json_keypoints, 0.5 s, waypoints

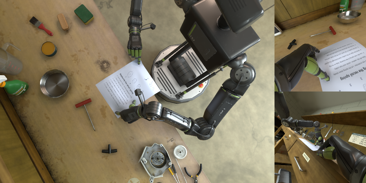R 364 -120 -2, 42 74 -53, 27 46 85, 0, tips 15 44 125, 16 56 126, 6 45 63, -10 43 56, -22 42 51. L 559 56 12, 1 -40 -92, -100 -1 -1, 68, tips 15 12 123, 15 -99 126, 6 -44 75, -10 -40 66, -21 -39 60. Camera 534 141 1072, -7 -11 -99, -85 53 0
{"right": {"points": [313.8, -208.1, 61.5, 361.7, -124.4, -10.7, 367.1, -115.3, 6.3], "thumb": [15.2, 43.6, 125.4], "index": [16.3, 56.0, 126.3], "middle": [6.2, 45.2, 62.6], "ring": [-10.1, 42.6, 55.8], "little": [-21.8, 42.1, 50.7]}, "left": {"points": [557.4, 103.5, 121.9, 514.6, 55.4, 11.4, 602.8, 55.9, 12.3], "thumb": [15.2, 11.9, 123.1], "index": [15.4, -98.7, 125.7], "middle": [6.0, -43.8, 74.6], "ring": [-9.8, -40.2, 66.4], "little": [-21.5, -39.3, 59.9]}}

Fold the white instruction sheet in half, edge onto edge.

{"right": {"points": [332.8, -217.3, 93.0, 366.9, -123.8, 25.3, 377.4, -118.1, 41.5], "thumb": [16.2, 60.9, 119.4], "index": [19.1, 39.2, 120.1], "middle": [6.2, 45.2, 62.4], "ring": [-10.1, 42.7, 55.6], "little": [-21.1, 41.3, 51.4]}, "left": {"points": [557.8, 102.4, 115.7, 520.3, 55.0, 5.7, 593.5, 55.3, 5.1], "thumb": [13.2, 9.5, 123.8], "index": [14.4, -92.1, 126.7], "middle": [6.0, -44.0, 74.7], "ring": [-9.9, -40.5, 66.6], "little": [-21.3, -39.4, 59.9]}}
